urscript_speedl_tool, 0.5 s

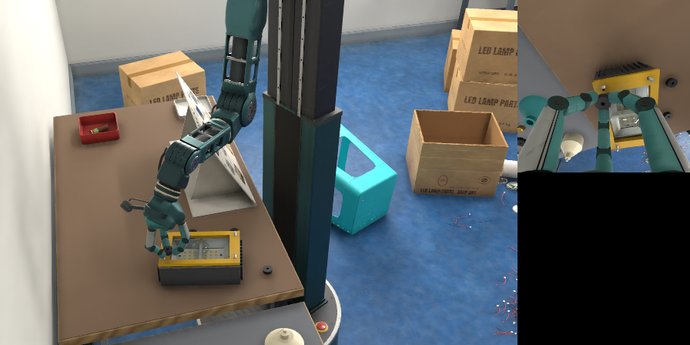R -220 1002 1074, 0 100 0, 64 0 77, 18, tips 0 -19 152, 14 8 152, -15 8 152. Base. Camera 1117, 0 58 81, 100 0 0

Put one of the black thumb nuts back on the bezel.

speedl(in_tool([0.021, -0.012, 0.012, 0.00, 0.00, 0.00]), a=5)
rq_move(249)
set_thumb([0.000, 0.000, 0.000])
set_index([0.000, 0.000, 0.000])
set_middle([0.000, 0.000, 0.000])
set_base([0.000, 0.000, 0.000])
